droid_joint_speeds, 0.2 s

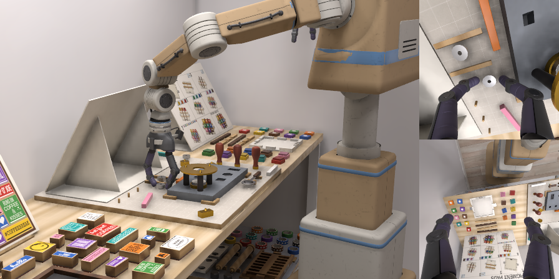R joints 132 30 -93 124 -84 40 96, 287 -195 401, 0 0 -100, 0 100 0, 126, tips 0 -74 146, 0 74 147. L joints 74 46 -107 66 -58 1 108, 402 438 31, 0 0 -100, -100 6 0, 35, tips 0 26 146, 0 -25 147. Torso joints 601. Base. Camera -598 1701 540, 54 -81 -23, -83 -56 1

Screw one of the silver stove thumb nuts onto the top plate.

[0.00, 0.00, 0.00, 0.00, 0.00, 0.00, 0.00, 0.00, 0.000, 0.000, 0.000, 0.000, 0.000, 0.000, 0.00, 0.00, 0.00, 0.00, 0.00, 0.00, 0.00, 0.80, 0.000, -0.025, 0.000, 0.000, 0.027, 0.000, 0.000, 0.000, 0.000, 0.00]
